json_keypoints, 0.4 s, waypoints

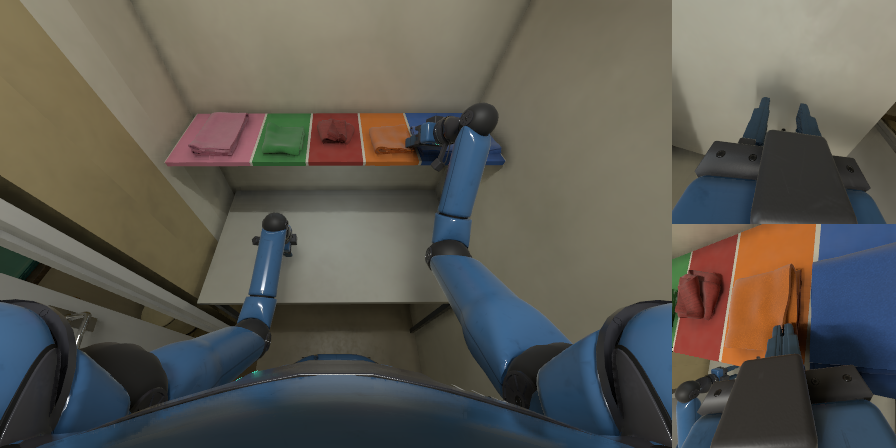R 724 -235 1269, 64 37 -68, 25 -93 -26, 4. L 545 189 909, 17 0 -99, -98 -3 -17, 40. Base. Head 0 54. Camera 102 1 1694, 58 0 -81, 0 -100 0
{"right": {"points": [647.8, -279.0, 1350.3, 721.4, -224.1, 1272.1, 727.4, -246.2, 1265.9]}, "left": {"points": [524.2, 188.9, 1027.1, 515.2, 188.3, 903.7, 574.3, 190.1, 914.0]}, "base": [0.0, 0.0, 0.000], "head": [0.001, 0.948]}

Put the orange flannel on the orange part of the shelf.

{"right": {"points": [648.3, -277.7, 1361.3, 721.4, -223.2, 1282.2, 727.9, -247.5, 1275.8]}, "left": {"points": [524.6, 188.5, 1026.9, 515.6, 188.0, 903.5, 574.8, 189.8, 913.8]}, "base": [0.0, -0.1, 0.000]}
